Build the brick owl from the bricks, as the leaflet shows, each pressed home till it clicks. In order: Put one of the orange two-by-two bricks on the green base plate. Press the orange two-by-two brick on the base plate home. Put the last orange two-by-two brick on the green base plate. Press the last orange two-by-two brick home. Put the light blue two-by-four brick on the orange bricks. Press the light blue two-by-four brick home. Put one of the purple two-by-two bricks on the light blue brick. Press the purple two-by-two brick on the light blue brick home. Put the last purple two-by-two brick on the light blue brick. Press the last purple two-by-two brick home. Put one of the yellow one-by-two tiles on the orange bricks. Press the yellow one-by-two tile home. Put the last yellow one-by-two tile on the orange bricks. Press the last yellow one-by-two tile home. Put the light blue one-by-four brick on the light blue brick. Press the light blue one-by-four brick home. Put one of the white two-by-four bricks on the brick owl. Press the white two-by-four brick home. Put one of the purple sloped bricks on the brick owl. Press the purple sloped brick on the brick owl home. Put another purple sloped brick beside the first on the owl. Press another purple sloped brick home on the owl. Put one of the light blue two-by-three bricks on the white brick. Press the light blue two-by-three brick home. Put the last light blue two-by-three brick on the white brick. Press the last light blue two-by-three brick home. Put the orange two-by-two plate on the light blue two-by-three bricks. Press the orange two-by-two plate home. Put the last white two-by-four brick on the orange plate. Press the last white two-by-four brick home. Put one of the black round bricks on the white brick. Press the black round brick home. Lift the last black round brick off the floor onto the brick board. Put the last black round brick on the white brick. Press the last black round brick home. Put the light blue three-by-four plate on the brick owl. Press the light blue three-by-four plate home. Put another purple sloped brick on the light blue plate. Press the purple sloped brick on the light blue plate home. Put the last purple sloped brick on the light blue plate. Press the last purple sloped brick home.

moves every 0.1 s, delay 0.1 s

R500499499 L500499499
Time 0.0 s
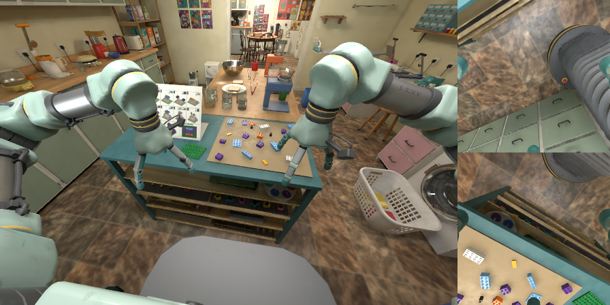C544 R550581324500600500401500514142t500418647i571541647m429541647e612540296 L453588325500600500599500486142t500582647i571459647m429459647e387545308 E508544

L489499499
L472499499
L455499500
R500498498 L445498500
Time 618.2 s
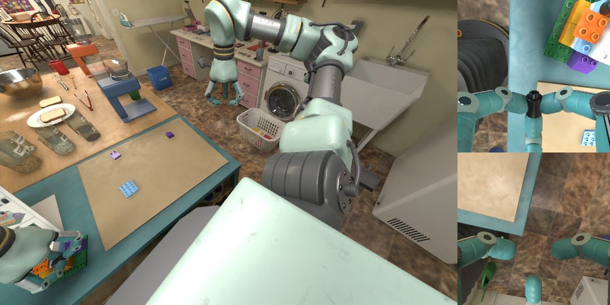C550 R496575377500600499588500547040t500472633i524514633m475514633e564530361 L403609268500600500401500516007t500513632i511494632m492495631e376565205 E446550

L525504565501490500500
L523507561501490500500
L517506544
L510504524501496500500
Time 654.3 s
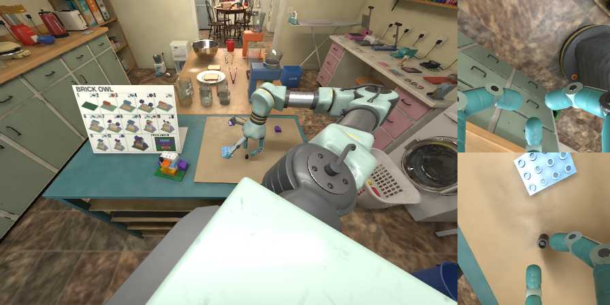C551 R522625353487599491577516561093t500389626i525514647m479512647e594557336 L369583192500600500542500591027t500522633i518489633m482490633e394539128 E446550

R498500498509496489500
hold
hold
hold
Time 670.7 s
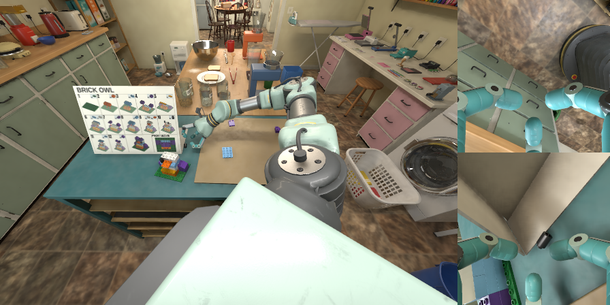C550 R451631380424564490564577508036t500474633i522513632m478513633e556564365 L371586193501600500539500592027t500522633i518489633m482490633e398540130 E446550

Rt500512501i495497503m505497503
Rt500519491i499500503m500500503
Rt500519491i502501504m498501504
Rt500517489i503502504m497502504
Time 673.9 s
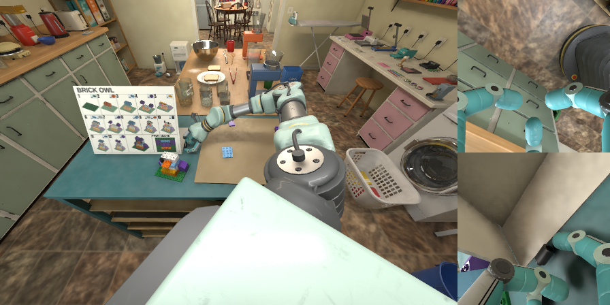C550 R445638379424564490564577508039t500526611i525515647m476515647e549569366 L371586193501600500539500592027t500522633i518489633m482490633e398540130 E446550

Rm503497500
Ri498500500m501499499
hold
Rm499501500
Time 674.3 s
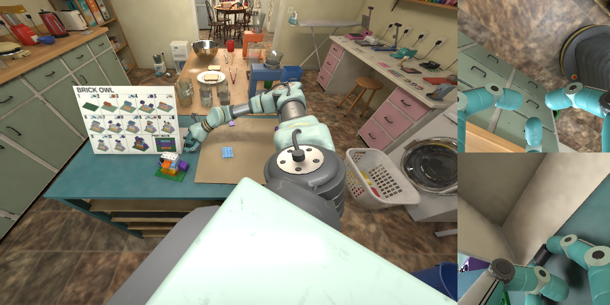C550 R445638379424564490564577508032t500526611i520513647m480511647e550569366 L371586193501600500539500592027t500522633i518489633m482490633e399540130 E446550

Rm499501500
hold
hold
R500499499
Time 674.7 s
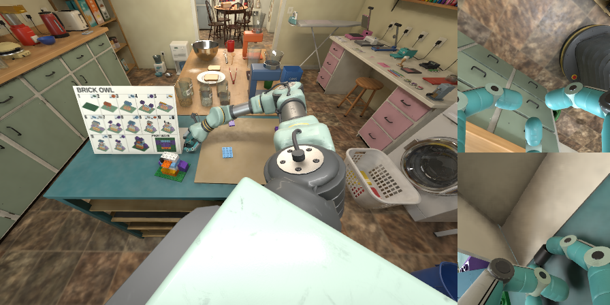C550 R444638379424564490564577508033t500526611i519513647m479512647e550569366 L371586193501600500539500592027t500522633i518489633m482490633e399540130 E446550

R500500499
hold
hold
hold
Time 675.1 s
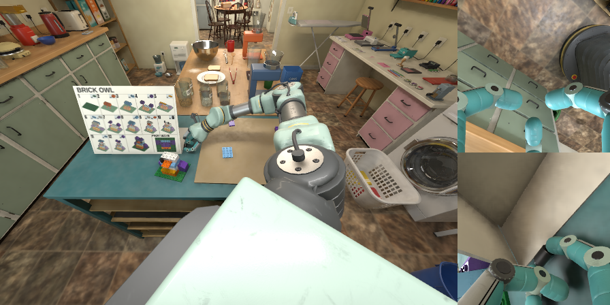C550 R444638379424564490564577508033t500526611i519513647m479512647e549569366 L372586193501600500539500592027t500522633i518489633m482490633e399540130 E446550

hold
Ri499498500m505497500
Ri494494499
hold
Rm503499499
Ri496499498m505499498
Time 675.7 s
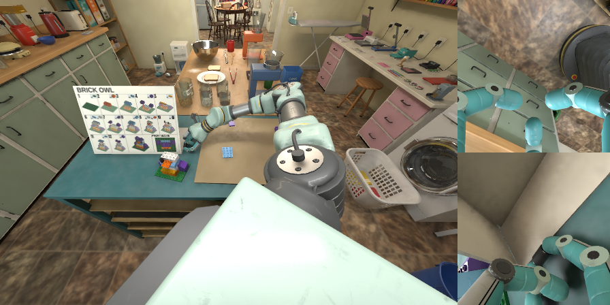C550 R444639379424564490564577508028t500526611i517508647m481510648e549569366 L371586193501600500539500592027t500522633i518489633m482490633e399540130 E446550

Ri496501497m507499497
Ri497503497m509499497
Ri497505497m510499497
Ri496504498m510499497
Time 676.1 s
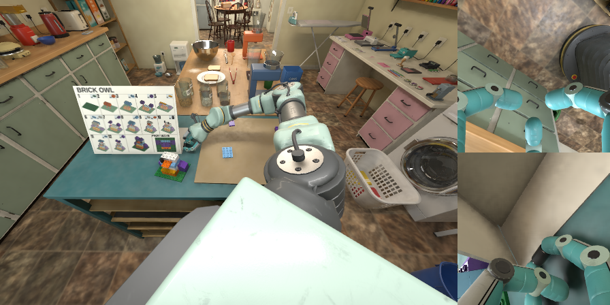C550 R444639379424564490564577508028t500526611i518510646m483509646e549569366 L371586193501600500539500592027t500522633i518489633m482490633e399540130 E446550

hold
hold
R502497500
R503496500
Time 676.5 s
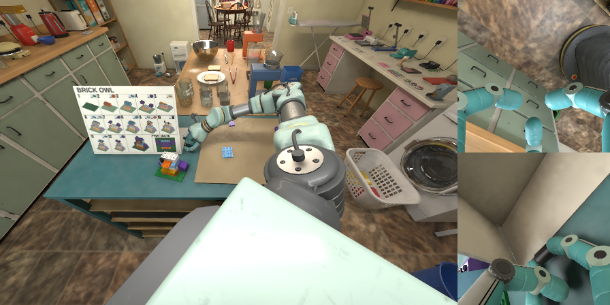C550 R444639379424564490564577508028t500526611i520513646m486509646e549569366 L371586193501600500539500592027t500522633i518489633m482490633e399540130 E446550

R505494500
R508492499
R511490500
R514490500
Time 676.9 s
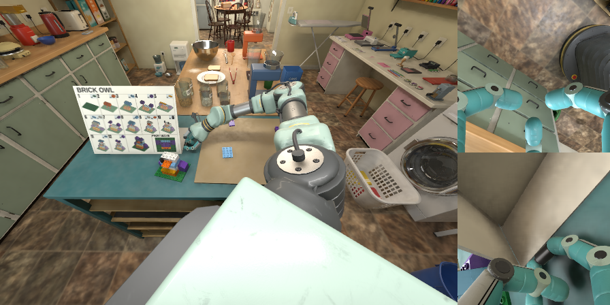C550 R446637379424564490564577508028t500526611i520514646m486509646e551568366 L371586193501600500539500592027t500522633i518489633m482490633e399540130 E446550

R515490501
R514491500
R510494501
hold
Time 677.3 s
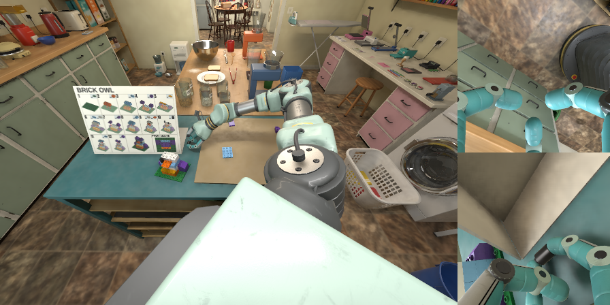C550 R450634380424564490564577508028t500526611i520514646m486509646e555566365 L372586193501600500539500592027t500522633i518489633m482490633e399540130 E446550

hold
hold
R501498499
hold
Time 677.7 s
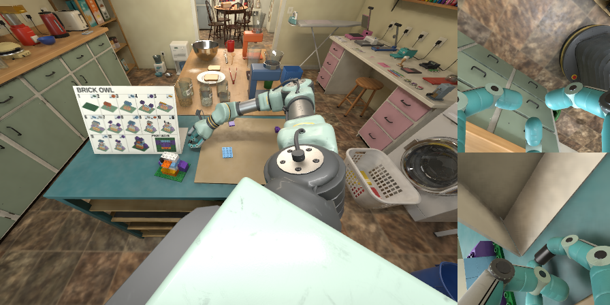C550 R451634380424564490564577508028t500526611i520514646m486509646e556566365 L371586193501600500539500592027t500522633i518489633m482490633e398540130 E446550

R503497500500501499500
R507496501501503498500
R513494503501505496500
R517492504501507494500
R521492505500510492500
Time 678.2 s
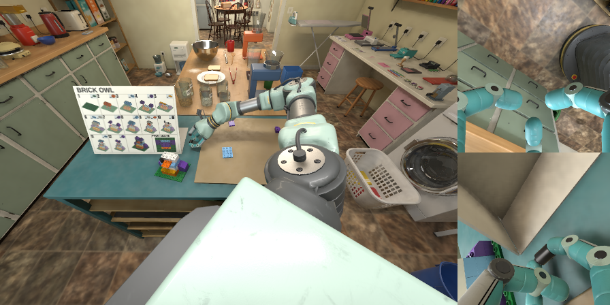C550 R453633380426566493566575507028t500526611i520514646m486509646e558563364 L371586193501600500539500592027t500522633i518489633m482490633e398540130 E446550

R522492506499512489500
R522494507498515488500
R519495508497516487500
R517497508497517487500
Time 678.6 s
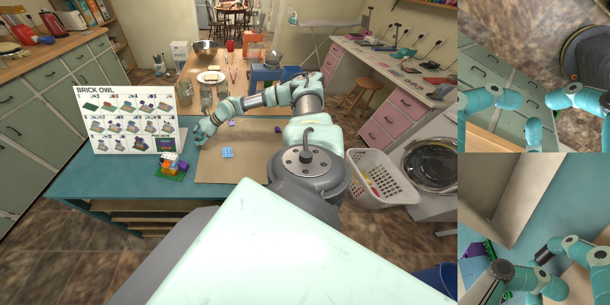C550 R460632383433574501574567497028t500526611i520514646m486509646e561559364 L371586193500600500539500592027t500522633i518489633m482490633e398540130 E446550

R515497508497517487500
R515498509497517487500
R515497509497517487500
R515498509497517486500
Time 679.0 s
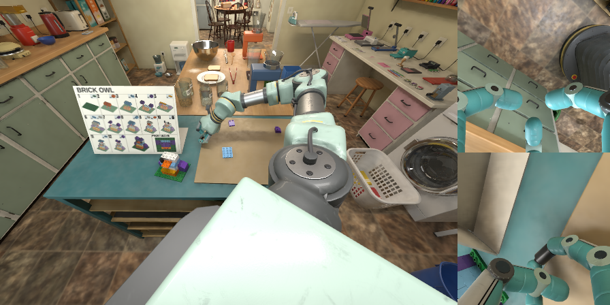C550 R465632386445583509581556481028t500526611i520514646m486509646e561558364 L371586193501600500539500592027t500522633i518489633m482490633e398540130 E446550

R515498508497517486500
R515498508496517486500
R514498508496517487500
R514498508496517488500
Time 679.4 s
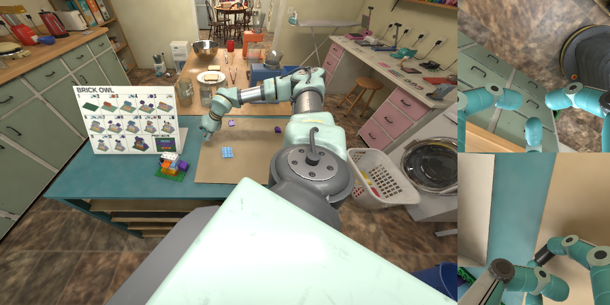C550 R470632389460591515583542464028t500526611i520514646m486509646e558557365 L371586193501600500539500592027t500522633i518489633m482490633e398540130 E446550

R513499507495518489500e485494506
R512500507494518491500
R511500506492519492500
R511500507492519493500
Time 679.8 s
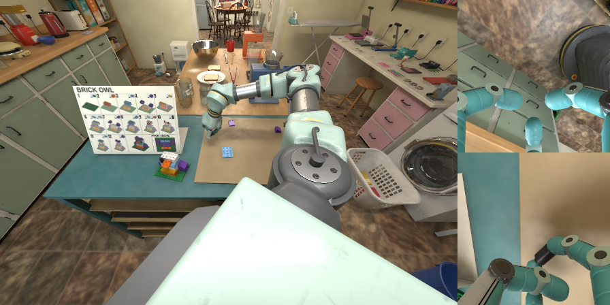C551 R477630387475595517577530444028t500525611i520514646m486509646e557554359 L370584191501600500542500591027t500522633i518489633m482490633e395539127 E446550

R510501506492518493500
R511501507492518493500
R511501507492519492500
R510501507492519492500
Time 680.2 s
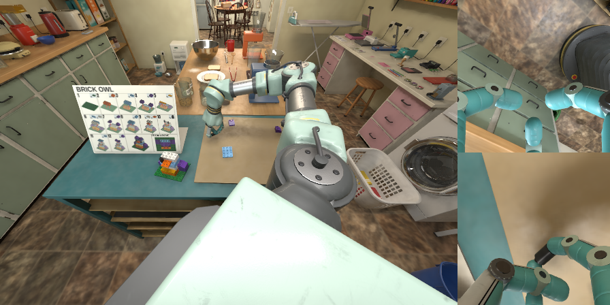C551 R481631389485598512566519427028t500526611i520514646m486509646e554553360 L370584191500600500542500591027t500522633i518489633m482490633e395539127 E446550

R510501506492519493500
R510502506492519493500
R510502506493518493500
R509505506494516494500
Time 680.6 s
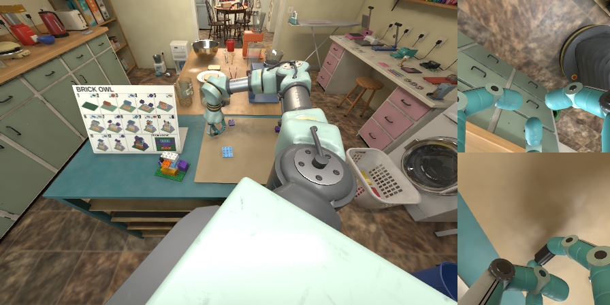C551 R484632391494600505550507414028t500526611i520514646m486509646e550553361 L370584191500600500542500591027t500522633i518489633m482490633e395539127 E446550

R507508504495512495500
R505508502
hold
R502502500
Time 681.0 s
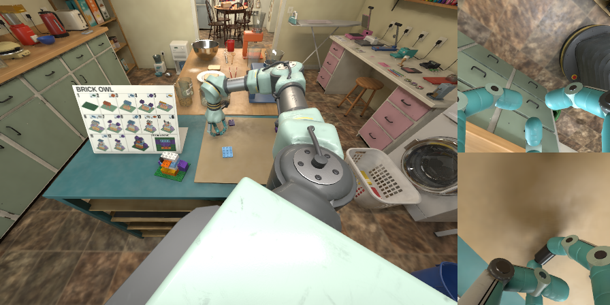C551 R486634392500600500539500408028t500526611i520514646m486509646e547554362 L370584191500600500542500591027t500522633i518489633m482490633e395539127 E446550

hold
hold
hold
R500500499
R500501499
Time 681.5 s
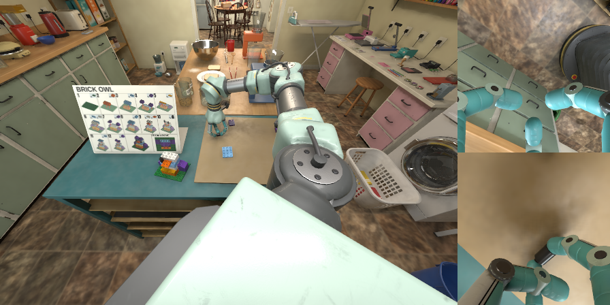C551 R487635392500600500539500408028t500526611i520514646m486509646e547554362 L370584191500600500542500591027t500522633i518489633m482490633e395539127 E446550

R500502499
R501502500
hold
hold
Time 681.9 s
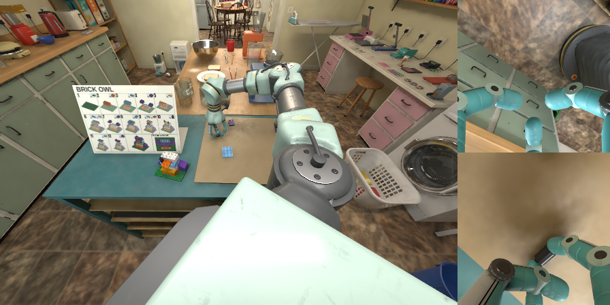C551 R487636393500600500539500408028t500525611i520514646m486509646e547555362 L370584191501600500542500591027t500522633i518489633m482490633e395539127 E446550

hold
hold
Ri508505500m495501501
Ri508504499m493502502
Ri507504499m491502502
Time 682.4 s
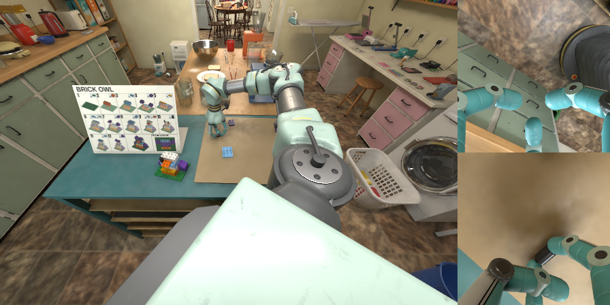C551 R487636393500600500539500408032t500526611i523516646m484509646e546555362 L370584191500600500542500591027t500522633i518489633m482490633e395539127 E446550

Ri503501500m498501501
Ri500499501m503500500
Ri499498501m504499499
Rm503499499
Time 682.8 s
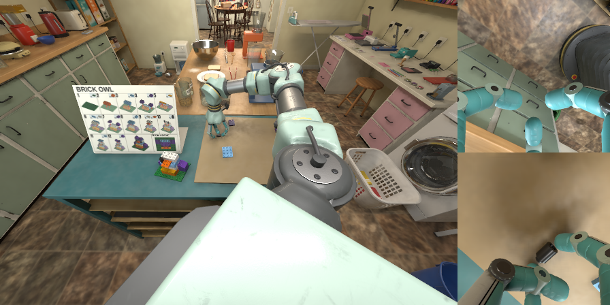C551 R487636393500600500539500408037t500526611i527517646m481511648e546555362 L370584191500600500542500591027t500522633i518489633m482490633e395539127 E446550

Ri499498500
hold
hold
Rm493504500
hold
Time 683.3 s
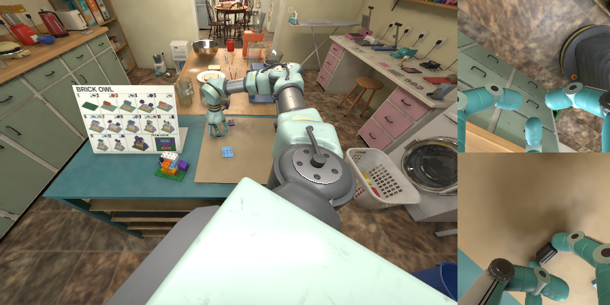C551 R487636393500600500539500408034t500525611i526515646m483510647e546555362 L370584191500600500542500591027t500522633i518489633m482490633e395539127 E446550

Rm494504500
hold
hold
hold
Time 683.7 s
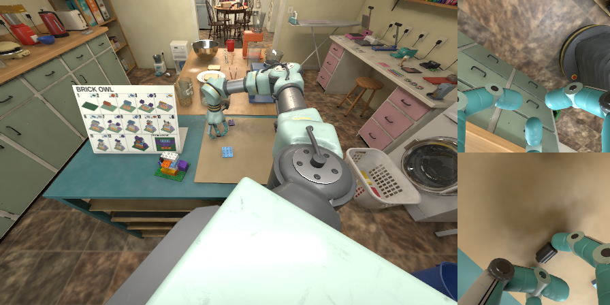C551 R487636393500600500539500408040t500526611i526515646m476514647e546555362 L370584191501600500542500591027t500522633i518489633m482490633e395539127 E446550

hold
hold
hold
R500493499
R501487499
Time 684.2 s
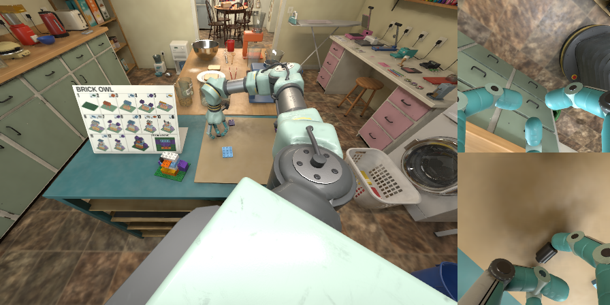C551 R487636393500600500539500408040t500526611i526515646m476514647e547554362 L370584191500600500542500591027t500522633i518489633m482490633e395539127 E446550

R501482498500497500500
R501481498500492500500
R501485498499487499500
R500491499499483499500
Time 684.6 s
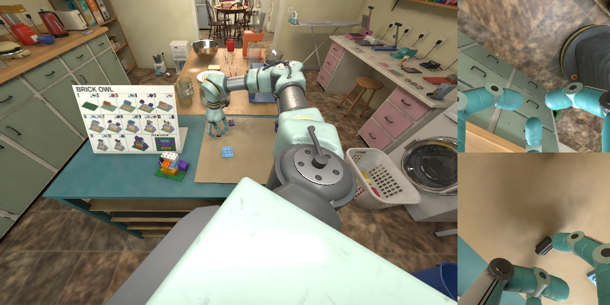C551 R487631392500600500543500410040t500526611i526515646m476514647e548552362 L370584191500600500542500591027t500522633i518489633m482490633e395539127 E446550

R500495498499480498500
R500498498499479498500
R500498497499479498500
R500499497499479498500
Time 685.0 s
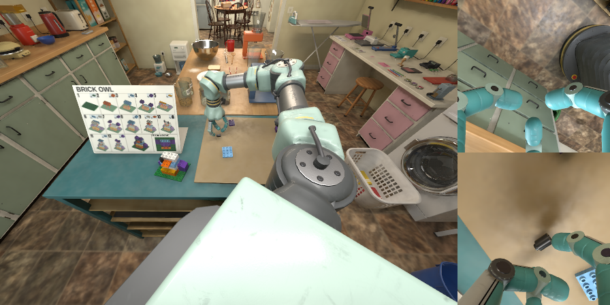C551 R487630392502600499561498420040t500526611i526515646m476514647e546552362 L370584191501600500542500591027t500522633i518489633m482490633e395539127 E446550

R500498497499478498500
R500498498499478498500
R501498498499478498500
R501499498499479498500
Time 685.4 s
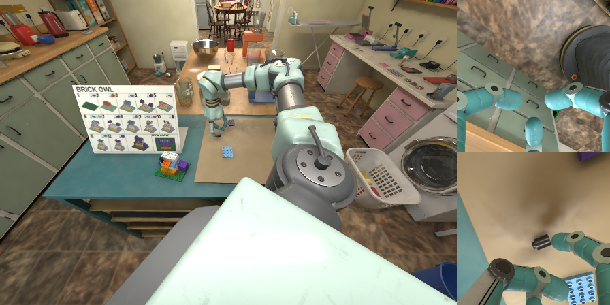C551 R486630391505600499577496437040t500525611i526515646m476514647e545551362 L370584191500600500542500591027t500522633i518489633m482490633e395539127 E446550

R501499497499479499500
R500499497499479499500
R500499497499478499500
R500499498500478498500
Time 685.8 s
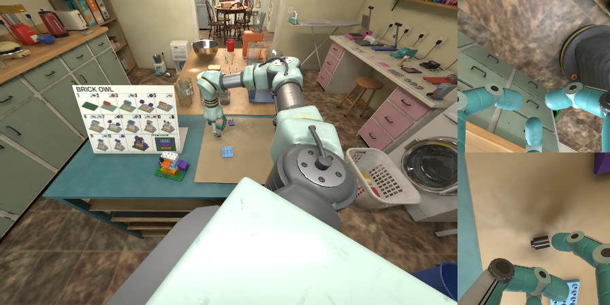C551 R486630391506600499590494456040t500526611i526515646m476514647e544551362 L370584191500600500542500591027t500522633i518489633m482490633e395539127 E446550

R500499498500478498500
R500499498499479498500
R501499497499479498500
R501498497499479498500e493495500
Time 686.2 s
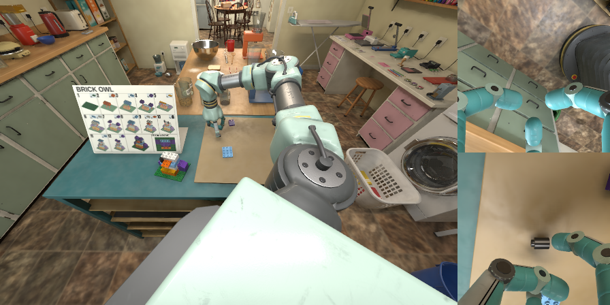C551 R486630390509600500597491479040t500526611i526515646m476514647e543550363 L370584191501600500542500591027t500522633i518489633m482490633e395539127 E446550

R501498497499478498500
R500498498499478498500
R500499498499478498500
R500499498499480499500
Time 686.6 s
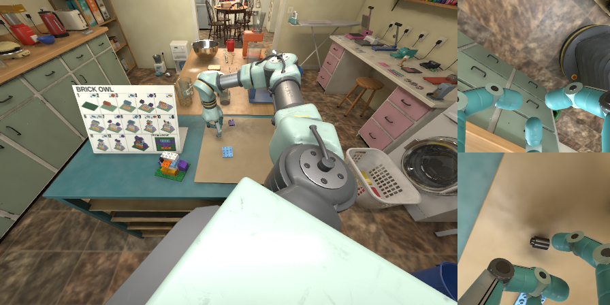C551 R486630390511599501599489502040t500526611i526515646m476514647e542549363 L370584191501600500542500591027t500522633i518489633m482490633e395539127 E446550

R500499498500485499500
hold
hold
hold
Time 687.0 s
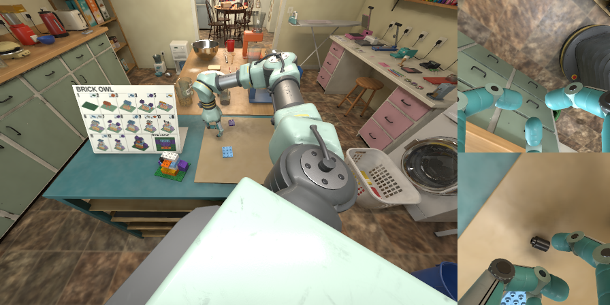C551 R486630390512599502598488518040t500526611i526515646m476514647e541548363 L370584191501600500542500591027t500522633i518489633m482490633e395539127 E446550

hold
Rt500494510i492495500m506496500
Rt500483522
Rt500482521
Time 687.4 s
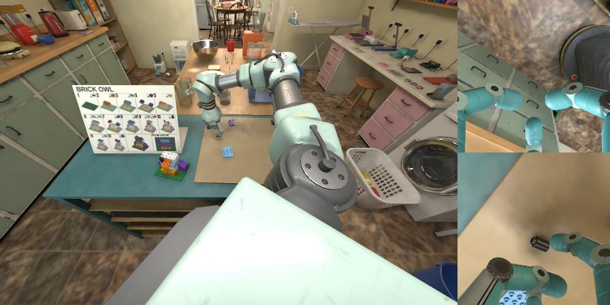C551 R486630390512599503598488518028t500519623i521512647m479512647e541548363 L370584191500600500542500591027t500522633i518489633m482490633e395539127 E446550

Rt500488509
Rt500484510
Rt500477515
Rt500476514
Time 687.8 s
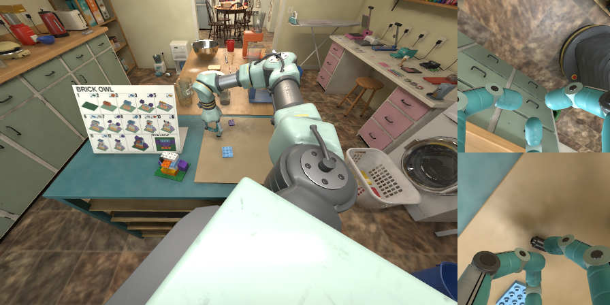C551 R486630390512599503598488518015t500496641i518510646m482510647e541548363 L370584191501600500542500591027t500522633i518489633m482490633e395539127 E446550

Rt500473511
Rt500472507
Rt500475503
Rt500476500
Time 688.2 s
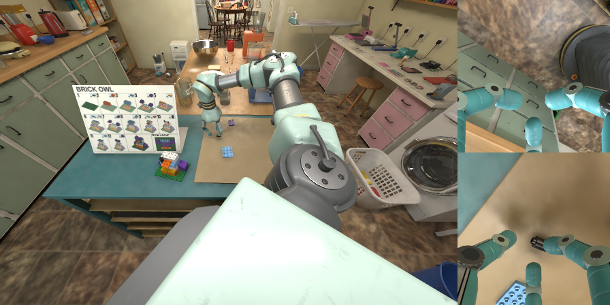C551 R486630390512599503598488518038t500461653i518510646m482510647e541548363 L370584191501600500542500591027t500522633i518489633m482490633e395539127 E446550

Rt500476499
Rt500477497
Rt500477495
Rt500477493
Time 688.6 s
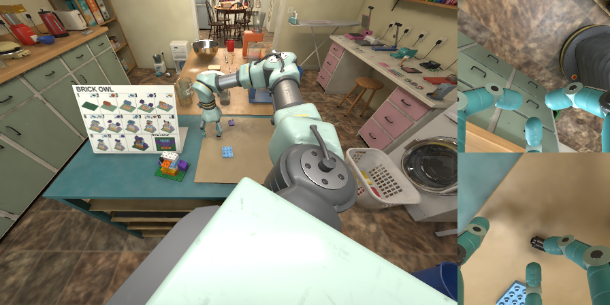C551 R486630390512599503598488518058t500431650i518510646m482510647e541548363 L370584191501600500542500591027t500522633i518489633m482490633e395539127 E446550

R503500499t500478491
R504502499500499500500t500478489
R504504499t500479488
R503504499t500482488
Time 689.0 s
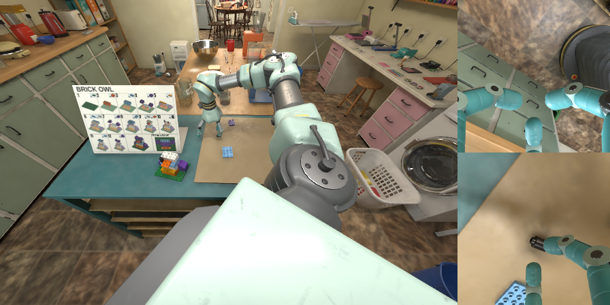C551 R487630389512599503597488519078t500402638i518510646m482510647e542548363 L370584191501600500542500591027t500522633i518489633m482490633e395539127 E446550

R502504499t500486489
R501503499t500489491
Rt500493494
Rt500494494
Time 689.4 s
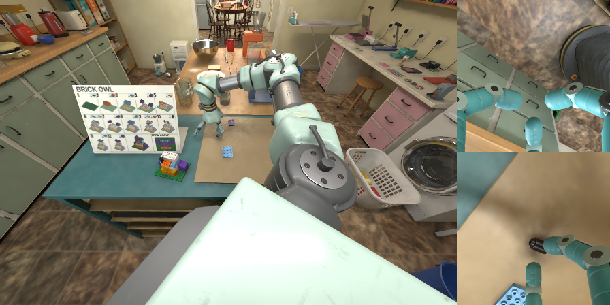C551 R487632389512599503597488519089t500385625i518510646m482510647e542549363 L370584191501600500542500591027t500522633i518489633m482490633e395539127 E446550

Rt500498498
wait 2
R500502500
R500506500
R499508500
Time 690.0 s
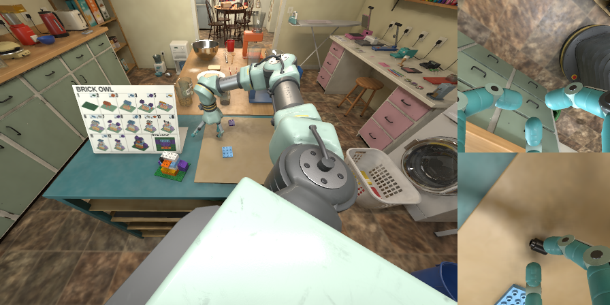C551 R487632389512599503597488519090t500383623i518510646m482510647e541550363 L370584191500600500542500591027t500522633i518489633m482490633e395539127 E446550

R500509500
R500508500t500499499
R501506500
R501504499
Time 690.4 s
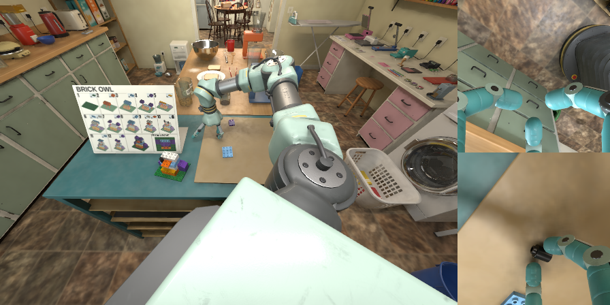C551 R487636390512599503597488519090t500383623i518510646m482510647e540551363 L370584191501600500542500591027t500522633i518489633m482490633e395539127 E446550

R501501499t500501500
hold
Rt500499499
Rt500496496
